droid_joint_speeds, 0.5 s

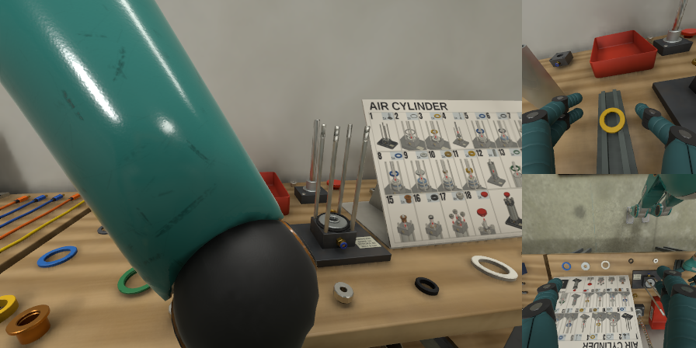R joints 17 143 -3 105 -37 85 102, 309 -392 356, 0 0 -100, 0 100 0, 126, tips 0 -75 146, 12 74 147, -12 74 147. L joints 113 9 -127 107 -147 79 47, 492 -22 44, 88 -1 -47, -12 -97 -21, 73, tips 0 45 146, 12 -45 147, -12 -44 146. Torso joints 487. Base. Head -9 17. Camera 200 -14 239, 94 -14 -30, -15 -99 0

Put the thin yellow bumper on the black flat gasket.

[0.00, 0.00, 0.00, 0.00, 0.00, 0.00, 0.00, 0.00, 0.000, 0.000, 0.000, 0.000, 0.000, 0.000, 0.000, 0.000, 0.000, -0.09, -0.07, -0.04, -0.09, -0.03, 0.01, 0.01, 0.60, 0.000, -0.016, 0.000, 0.000, 0.014, 0.000, 0.000, 0.012, 0.000, 0.000, 0.000, 0.000, 0.000, 0.00, 0.00]
